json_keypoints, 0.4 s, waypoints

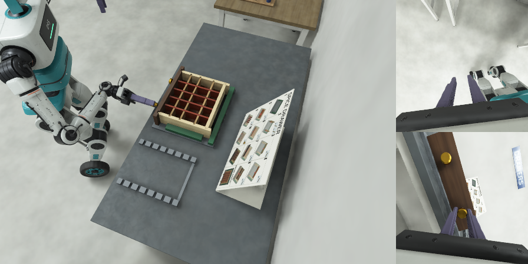R 534 -276 50, 86 -50 0, -21 -37 91, 28. L 331 301 196, 0 0 -100, -9 -100 0, 34. Base. Camera 624 -1028 1021, 9 50 -86, 99 -17 0
{"right": {"points": [430.6, -215.9, 50.4, 539.4, -267.5, 27.9, 529.2, -285.4, 71.8]}, "left": {"points": [330.7, 301.6, 315.6, 328.4, 274.1, 195.7, 333.2, 328.3, 195.5]}, "base": [0.0, 0.0, 0.000]}

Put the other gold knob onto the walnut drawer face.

{"right": {"points": [437.3, -219.9, 52.0, 543.0, -276.7, 42.5, 538.8, -284.1, 60.6]}, "left": {"points": [330.6, 301.6, 315.6, 328.3, 274.1, 195.7, 333.1, 328.3, 195.5]}, "base": [0.2, 0.0, 0.000]}
